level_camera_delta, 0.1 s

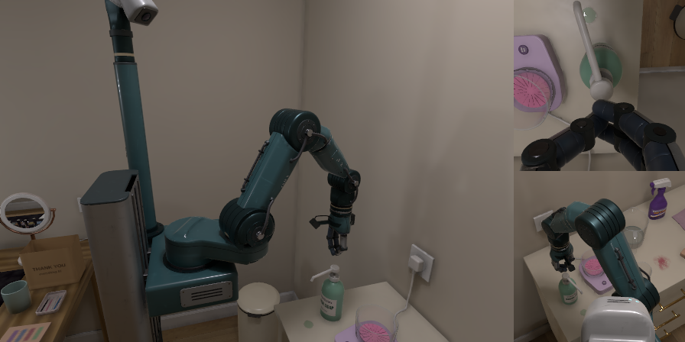R 233 486 732, 0 100 0, -26 0 97, 0, tips 0 -1 120, 10 2 122, -10 2 122. Camera 718, 0 31 95, 100 1 0

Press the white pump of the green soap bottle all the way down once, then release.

R494471497500500500512t500475506i500525506m500525506
